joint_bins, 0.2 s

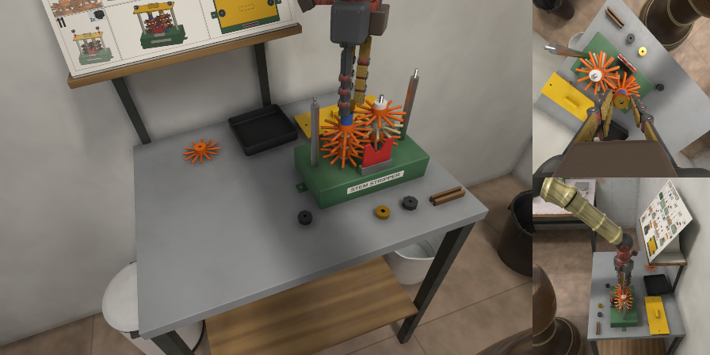R joints -2 17 29 88 0 45 134, 615 23 201, 0 0 -100, -75 66 0, 35. Torso joints 255. Base. Camera 125 263 545, 70 -9 -71, -24 -97 -11

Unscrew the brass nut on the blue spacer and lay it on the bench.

128 128 128 128 128 128 128 32 128 128 128 128
